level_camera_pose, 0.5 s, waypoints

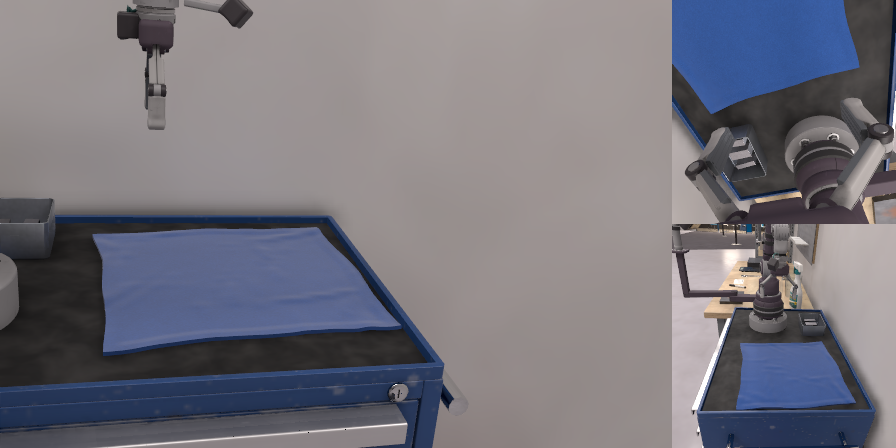R -179 175 788, 0 100 0, 26 0 -96, 88. Camera 386, 3 33 94, 100 -9 0
R455544447500600500526500404088

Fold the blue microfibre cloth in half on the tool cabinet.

R435570484500600500531500405033
